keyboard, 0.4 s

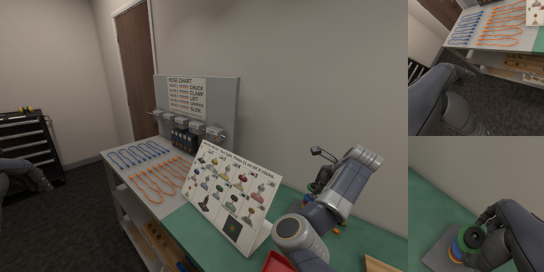R 449 431 541, -22 97 13, 54 1 84, 33, tips 15 14 124, 14 79 125, 6 45 62, -10 43 56, -22 42 51. L -376 262 268, 0 100 0, 9 0 -100, 96, tips 15 12 123, 21 -106 124, 4 -106 125, -13 -107 122, -28 -104 102. Base. Camera 593, 0 37 93, 100 0 0

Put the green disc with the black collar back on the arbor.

R> f24 x15 thumb 0 -3 1 index 0 3 1
